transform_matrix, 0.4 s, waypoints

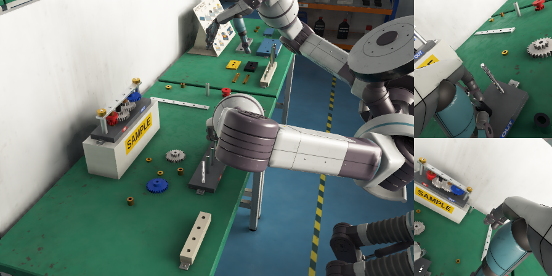R 684 -118 371, 0 0 -100, 100 0 0, 119, tips 21 -13 152, 30 130 154, 6 130 155. L 666 25 36, 7 -6 -100, -89 45 -9, 8, tips 24 -36 133, 27 -74 136, 9 -55 79. Base. Camera 265 1194 877, 30 -78 -55, -93 -36 0
right matrix: 0.000 1.000 -0.001 0.684 1.000 0.000 0.000 -0.118 0.000 -0.001 -1.000 0.371; gripper: 0.119; thumb: 0.021 -0.013 0.152; index: 0.030 0.130 0.154; middle: 0.006 0.130 0.155
left matrix: -0.453 -0.889 0.069 0.666 -0.891 0.450 -0.058 0.025 0.020 -0.088 -0.996 0.036; gripper: 0.008; thumb: 0.024 -0.036 0.133; index: 0.027 -0.074 0.136; middle: 0.009 -0.055 0.079
base: 0.000 0.000 0.000

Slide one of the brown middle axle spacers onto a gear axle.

right matrix: -0.001 1.000 0.000 0.683 1.000 0.001 -0.001 -0.118 -0.001 0.000 -1.000 0.371
left matrix: -0.419 -0.905 0.070 0.678 -0.908 0.416 -0.048 0.054 0.014 -0.084 -0.996 0.101; gripper: 0.026; thumb: 0.024 -0.024 0.134; index: 0.025 -0.089 0.135; middle: 0.009 -0.055 0.089
